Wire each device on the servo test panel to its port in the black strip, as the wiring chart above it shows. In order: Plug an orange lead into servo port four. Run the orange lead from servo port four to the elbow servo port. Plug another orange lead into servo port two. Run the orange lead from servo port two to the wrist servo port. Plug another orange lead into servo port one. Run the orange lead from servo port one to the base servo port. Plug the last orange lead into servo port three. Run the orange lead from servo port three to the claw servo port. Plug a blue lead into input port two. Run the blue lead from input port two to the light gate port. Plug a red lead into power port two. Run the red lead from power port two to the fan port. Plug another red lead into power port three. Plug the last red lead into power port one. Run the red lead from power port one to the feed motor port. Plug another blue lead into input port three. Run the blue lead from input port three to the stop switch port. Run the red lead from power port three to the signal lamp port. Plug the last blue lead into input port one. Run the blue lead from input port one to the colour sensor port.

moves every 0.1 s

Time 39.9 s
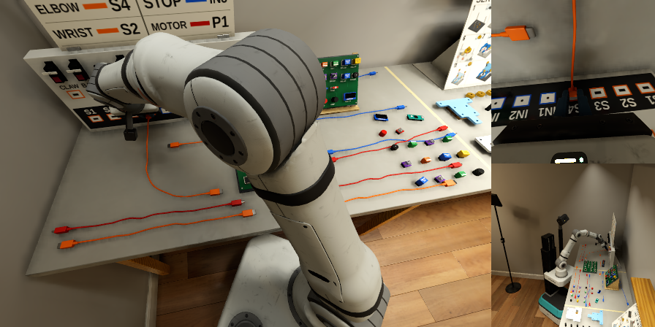C555 R421610372483582555403495477015e500529287 E521556

hold
hold
hold
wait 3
R502490493
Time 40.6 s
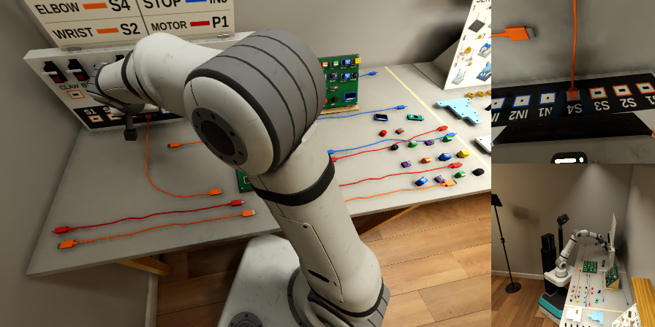C555 R421610372483582555403496477025e500529287 E521556

R505479485500501500500
R511468474500505500500
R517466468500510500500
R521468465500515500500
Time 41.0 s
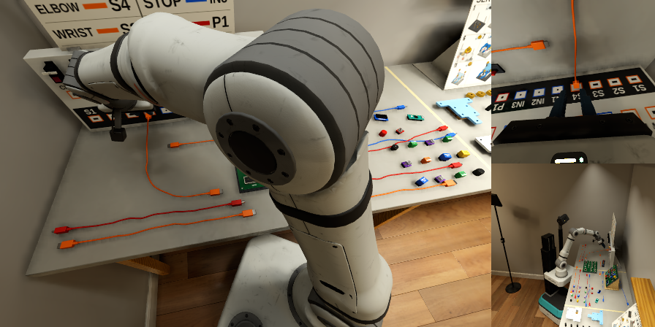C555 R425600363487582556401495484025e506524280 E521556

R523472465501518500500
R523477467500520499500
R523479469500520499500
R522482471500520499500
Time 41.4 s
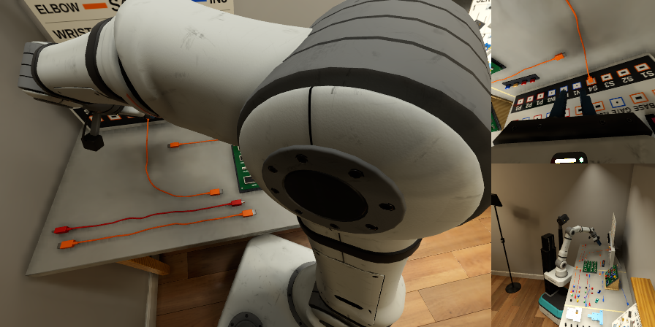C555 R436588348504581558401496513025e512519271 E521556

R522484471501520499500
R522485472500520499500
R522487473500520499500
R521489474500520499500
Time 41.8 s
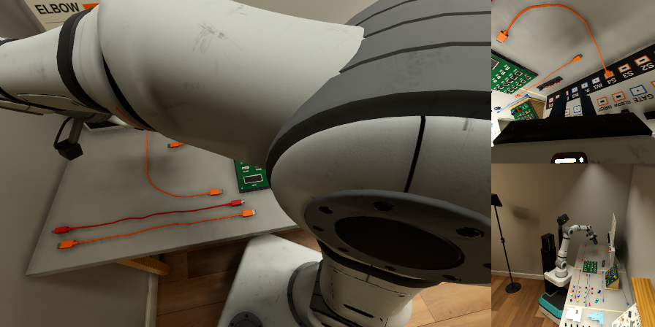C555 R445582336521581555408496540025e515517267 E521556

R520490474500520499500
R520492475500520499500
R520495476500520499500
R520499478500520499500
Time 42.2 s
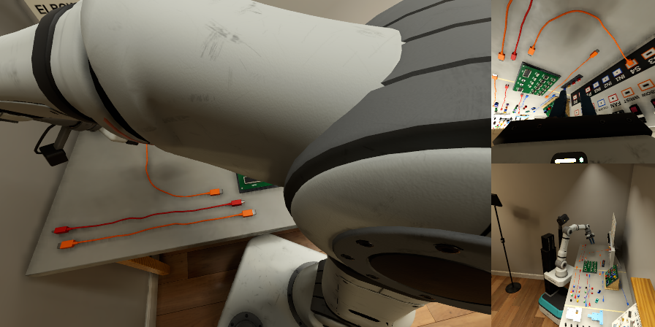C555 R453579326536580548423497563025e517516264 E521556

R519502479500520499500
R518506481500520499500
R517509482499520499500
R517514483499520499500
